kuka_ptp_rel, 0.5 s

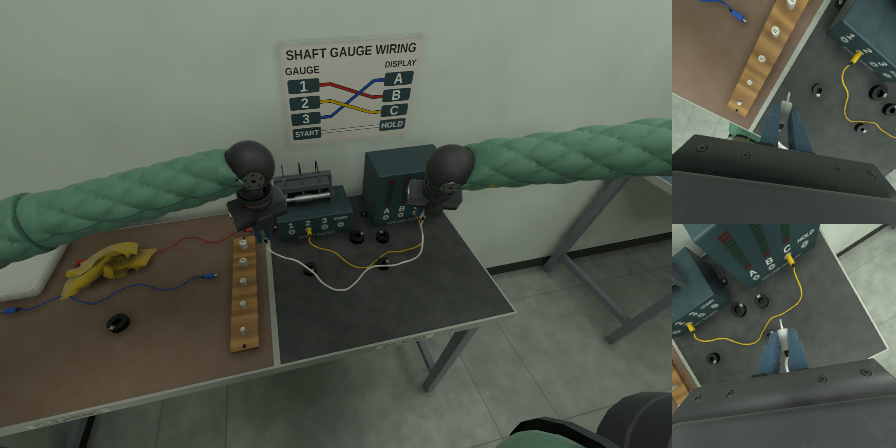R joints 109 69 -124 133 -123 71 -90, 632 -358 242, 40 -13 -91, -32 -95 -1, 12. L joints 74 35 -81 121 70 -98 102, 638 39 243, 13 5 -99, 32 -95 -1, 13. Torso joints 829. Base. Camera 143 -22 742, 70 -16 -70, -22 -98 0

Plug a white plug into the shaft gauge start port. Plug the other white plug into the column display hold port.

R: PTP_REL {A1 -4.12, A2 6.55, A3 2.90, A4 -6.20, A5 0.70, A6 -7.50, A7 -19.06}
R: GRIP(0.3)
L: PTP_REL {A1 -0.11, A2 -10.46, A3 -2.13, A4 -9.24, A5 -2.33, A6 1.96, A7 -6.58}
L: GRIP(0.4)
SET_torso({t1 3.8})
